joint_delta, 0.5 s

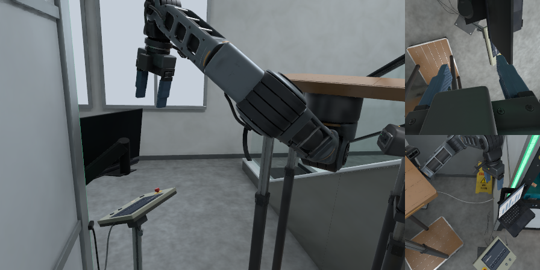R joints 2 112 59 89 68 107 77, 633 -398 1459, 0 -21 -98, 0 -98 21, 73. Torso joints 441. Camera 1123 124 1558, -79 -55 -27, -58 81 4

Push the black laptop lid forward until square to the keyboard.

R509479517489535470522437
